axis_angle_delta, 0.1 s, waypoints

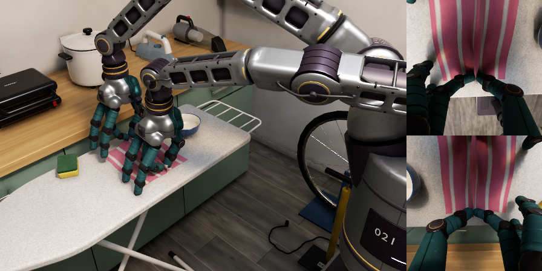R 337 -907 931, 0 5 -100, 100 -3 0, 0, tips 0 -17 230, 37 124 232, 0 9 232, -37 125 232. L 348 -698 906, -3 -10 -99, -100 3 3, 0, tips 0 19 230, 37 -124 232, 0 -9 229, -37 -130 229. Camera 963 127 1709, -58 -59 -56, -70 71 -2

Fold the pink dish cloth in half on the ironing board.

right position: 0.0 0.0 0.0; thumb: 0.0 2.1 -0.9; index: 0.0 0.1 0.0; middle: 0.0 -3.2 -1.7; ring: 0.0 0.0 0.0
left position: -0.1 0.0 -0.6; rotation: -0.22 -0.15 0.96 0.5; thumb: 0.0 -2.1 -0.9; index: 0.0 0.0 0.0; middle: 0.0 2.6 -1.3; ring: 0.0 0.6 0.2
